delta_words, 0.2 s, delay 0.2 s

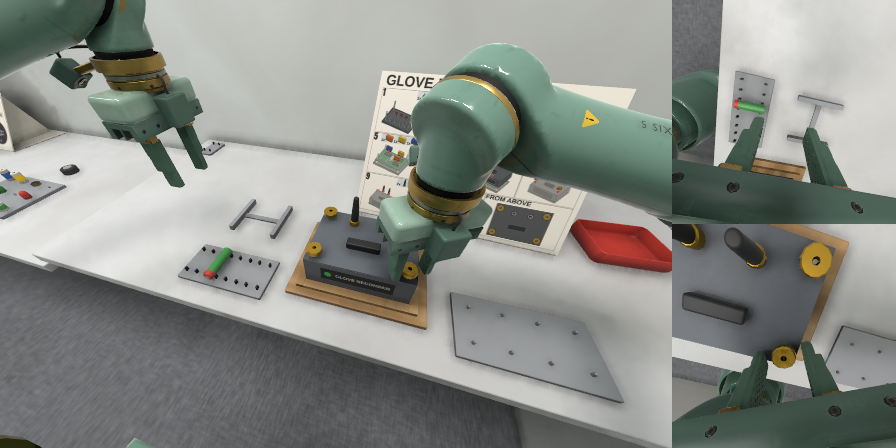R 108 274 186, 0 100 0, 97 0 24, 38. L -242 195 321, 0 100 0, 27 0 96, 45. Base. Camera 1187, 0 70 71, 100 0 0

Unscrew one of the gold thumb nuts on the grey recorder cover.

R right 0 tipaway 0 close 4 L right 0 B500500500
